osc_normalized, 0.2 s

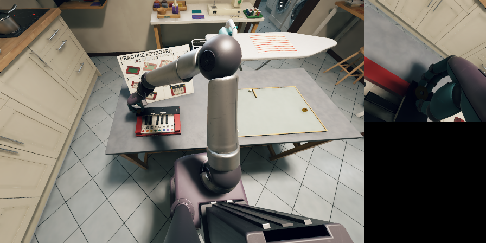R 441 371 75, -1 0 -100, 3 100 0, 17, tips 13 29 124, 23 63 124, 6 60 123, -10 43 56, -22 42 51. Base. Head -4 60. Camera 9 148 666, 50 -4 -87, -8 -100 0

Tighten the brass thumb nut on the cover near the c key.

[0.001, -0.004, -0.002, -0.011, 0.001, -0.451, 0.96, 0.006, 0.009, 0.000, 0.000, 0.000, 0.000, 0.000, 0.000, 0.000, 0.000, 0.000, 0.000, 0.000, 0.000, 0.000, 0.000, 0.000, 0.000, 0.000, 0.000]
